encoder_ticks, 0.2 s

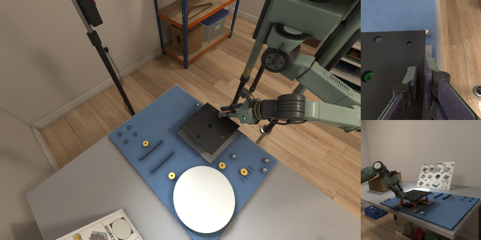R joints -96 76 75 141 60 74 47, 518 -23 97, 10 -70 -70, -99 -3 -12, 9. Torso joints 555. Base. Camera 894 138 666, -34 -40 -85, -71 70 -4
952,2911,2904,3647,2733,2889,2584,9,555,0,0,2048

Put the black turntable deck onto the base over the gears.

950,2909,2915,3648,2745,2888,2587,0,556,0,0,2048
